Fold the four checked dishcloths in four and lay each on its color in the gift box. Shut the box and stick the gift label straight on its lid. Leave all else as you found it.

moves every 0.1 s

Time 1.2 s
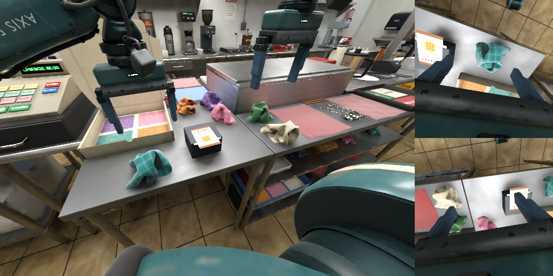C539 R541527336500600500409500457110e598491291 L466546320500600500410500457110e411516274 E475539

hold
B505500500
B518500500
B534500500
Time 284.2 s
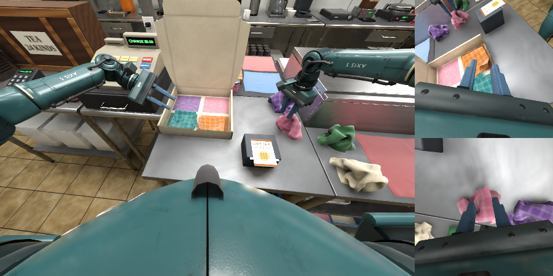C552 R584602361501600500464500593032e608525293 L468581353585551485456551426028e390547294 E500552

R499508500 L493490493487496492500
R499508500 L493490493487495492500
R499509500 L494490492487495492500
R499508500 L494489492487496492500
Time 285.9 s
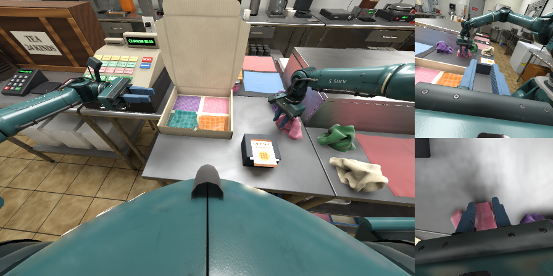C552 R582616361501600501464500593032e605531296 L457565343599500490490499401028e378552278 E500552

R500500500500500500468
hold
hold
hold
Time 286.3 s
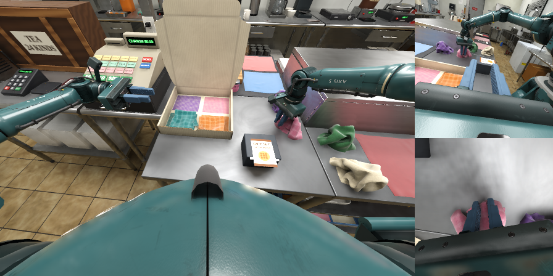C552 R582615361501600501464500593013e605531296 L457565343599500490490499401028e378552278 E500552

hold
hold
hold
hold
R500497500
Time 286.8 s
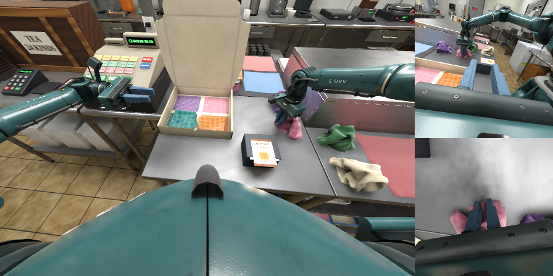C552 R582615361501600500464500593010e605531296 L457565343599500489489499401028e378552278 E500552

R499484500
R497470500
R496463499
R496463499
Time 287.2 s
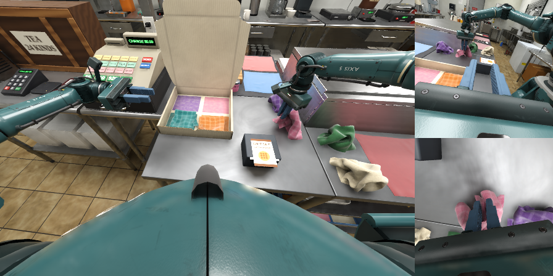C552 R580603361501600501464499593010e607526295 L457565343599500489489499401028e378552279 E500552

R496465500
R495466501e498483497
R495465500e497483498
R495465500e498484496
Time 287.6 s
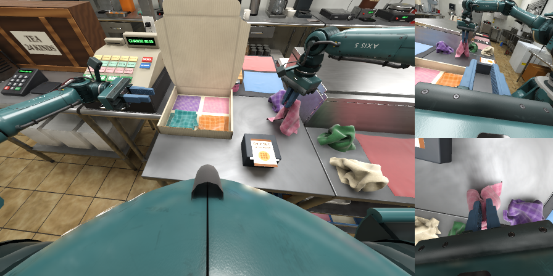C552 R578587361501600501464500593010e607519293 L457565343599500489489499401028e378552279 E500552

R495465500
R494465499
R489467498
R485468497500502500500
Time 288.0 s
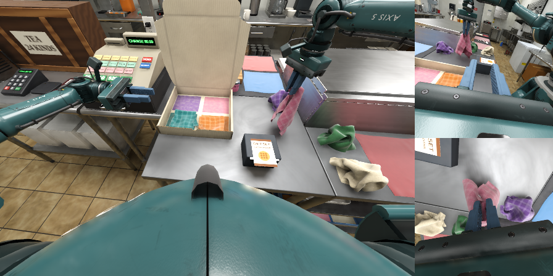C552 R575572360501600501464500593010e605513292 L457565343599500489489499401028e378552279 E500552

R484469498500503499500
R484469498500502499500
R485469498500502499500
R485469498500502499500e488483500
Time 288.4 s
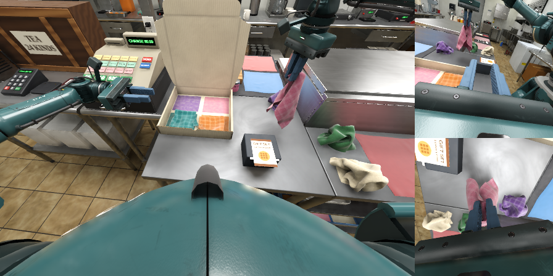C552 R568559360502600501468500595010e602507292 L457565343599500489489499401028e378552278 E500552

R484470498500503499500
R484470498
R485470499500502499500
R485471499500503499500
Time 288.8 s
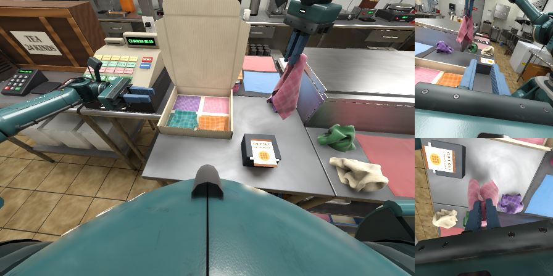C552 R561546359504600501472500596010e596501293 L457565343599500489489499401028e378552278 E500552

R478479497500503499500
R471487495501503499500
R469491494501503499500
R468491494500503500500e481490503
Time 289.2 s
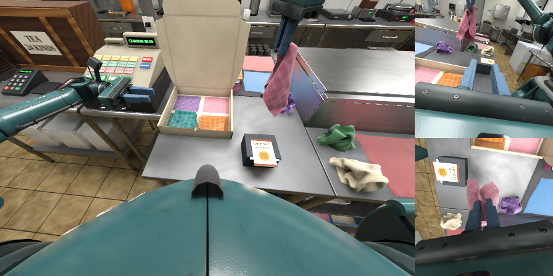C552 R549539357505600502476500597010e589496294 L457565343599500489489499401028e378552278 E500552

R468492494500503500500
R467493494500503499500
R467493494500503499500
R468492494500503499500
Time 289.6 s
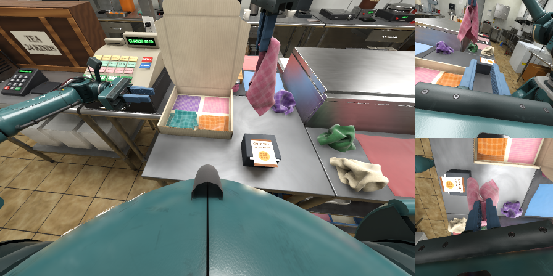C552 R534536354506600501481500598010e580493296 L457565343599500489489499401028e378552278 E500552

R468491494500503499500
R468492493500503500500
R470496489500503500500
R473500485500503499500
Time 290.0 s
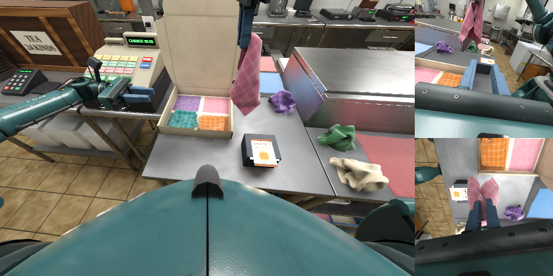C552 R521534350507600501485500599010e570491297 L457565343599500489489499401028e378552278 E500552

R475503482501503499500e488491496
R475504482500503500500
R475503482500503500500
R476504482500503500500
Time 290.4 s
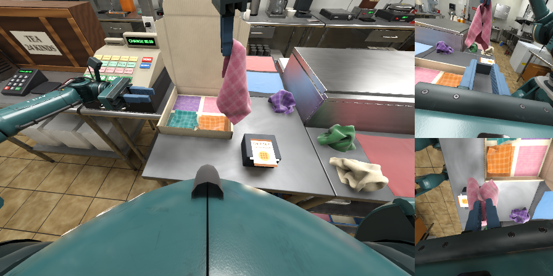C552 R510535343509600501490500599010e565488296 L457565343599500489489499401028e378552278 E500552

R476503482500503500500
R477502483500503500500 L500500500
R486502489
hold
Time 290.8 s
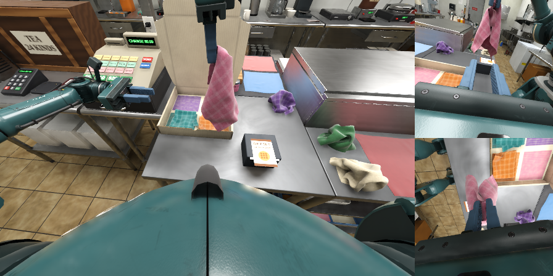C552 R502536337509600501493500600010e561487295 L457565343599500489489499401028e378552279 E500552

hold
hold
hold
hold
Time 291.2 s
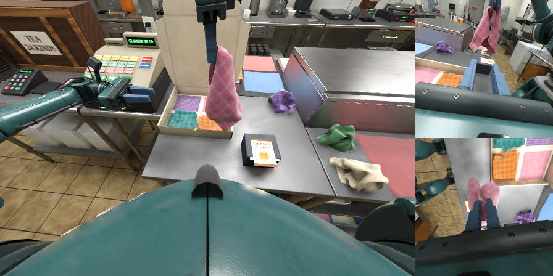C552 R502536337509600501493500600010e561487295 L457565343599500489489499401028e378552279 E500552

hold
hold
R500500500500500499500
hold
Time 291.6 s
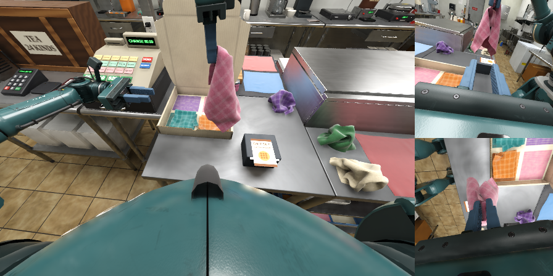C552 R502536337509600501493500600010e561487295 L457565343599500489489499401028e378552279 E500552

hold
hold
hold
hold
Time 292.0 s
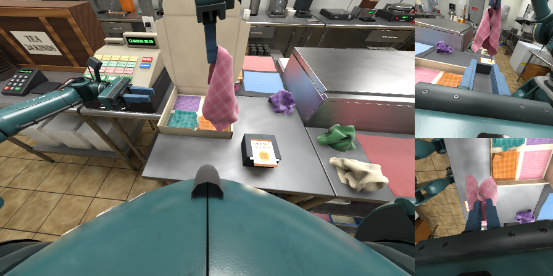C552 R503536337509600501493500600010e560487295 L457565343599500489489499401028e378552279 E500552

hold
hold
hold
hold
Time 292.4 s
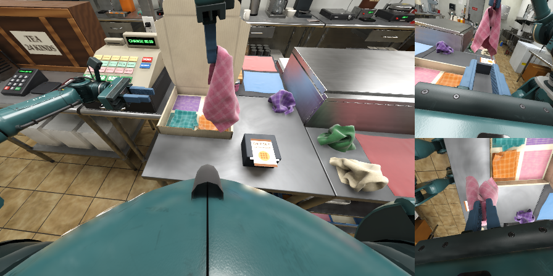C552 R503536337509600501493500600010e560487295 L457565343599500489489499401028e378552279 E500552

hold
hold
hold
hold
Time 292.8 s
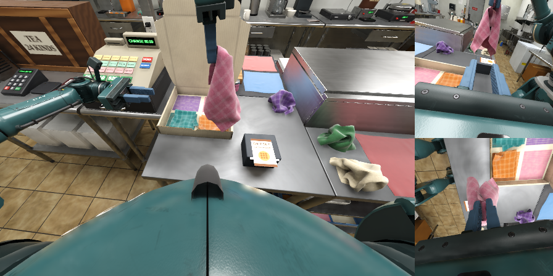C552 R503536337509600501493500600010e560487295 L457565343599500489489499401028e378552279 E500552

hold
hold
hold
hold
